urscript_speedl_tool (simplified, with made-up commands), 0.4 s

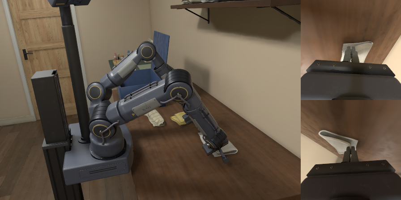R 259 681 1140, 15 68 72, -89 41 -20, 3. L 231 679 1366, 42 91 1, 89 -41 20, 3. Base. Camera 711, -3 33 94, 100 8 0

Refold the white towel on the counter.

right: speedl(in_tool([-0.002, -0.002, -0.003, -0.02, 0.01, 0.01]), a=5)
right: rq_move(191)
left: speedl(in_tool([-0.001, 0.001, -0.002, -0.01, -0.01, 0.00]), a=5)
left: rq_move(191)
set_base([0.000, 0.000, 0.000])
